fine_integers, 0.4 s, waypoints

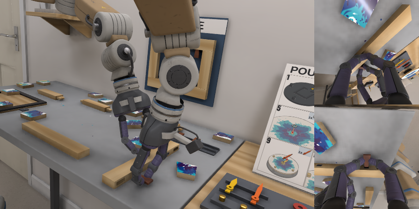R 428 -139 836, -11 17 -98, -84 -53 0, 7, tips 0 -12 145, 0 12 146. L 453 -58 851, 23 -37 -90, 94 -17 31, 0, tips 0 5 146, 0 -4 144. Base. Camera 254 -550 1125, 39 88 -28, 92 -38 10
42802,-13863,83555,-26528,14599,2744,717,0,-1198,14504,0,1179,14584,45278,-5845,85144,21107,16770,-683,0,0,536,14583,0,-369,14439,0,0,0

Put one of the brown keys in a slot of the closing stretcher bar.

42685,-13652,83531,-26529,14609,2742,0,0,1564,12800,0,-3012,11704,45335,-5726,84133,21162,16837,-684,0,0,-2499,12577,0,3529,11540,-1,0,0
